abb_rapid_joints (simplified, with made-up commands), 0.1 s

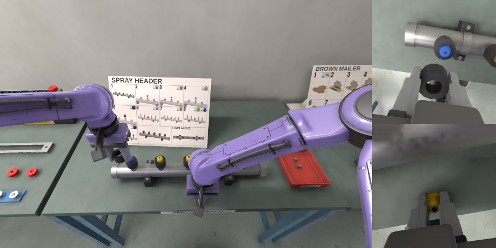R joints 117 18 49 120 -64 -59 105, 364 -50 17, 0 0 -100, -1 -100 0, 18. L joints 148 44 37 120 -35 -82 74, 426 205 182, 0 0 -100, 0 -100 0, 36. Torso joints 727. Base. Head 0 46. Camera 131 0 625, 70 0 -72, 0 -100 0
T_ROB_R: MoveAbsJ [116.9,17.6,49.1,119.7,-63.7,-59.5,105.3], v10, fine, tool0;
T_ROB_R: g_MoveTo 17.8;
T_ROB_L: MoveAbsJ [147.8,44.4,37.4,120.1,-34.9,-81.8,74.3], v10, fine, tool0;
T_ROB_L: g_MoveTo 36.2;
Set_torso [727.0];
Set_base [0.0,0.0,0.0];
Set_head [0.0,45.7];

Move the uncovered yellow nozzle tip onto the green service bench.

T_ROB_R: MoveAbsJ [116.7,17.5,49.1,119.6,-63.8,-59.4,105.3], v10, fine, tool0;
T_ROB_R: g_MoveTo 35.8;
T_ROB_L: g_MoveTo 0.0;
Set_base [-0.1,0.0,0.0];
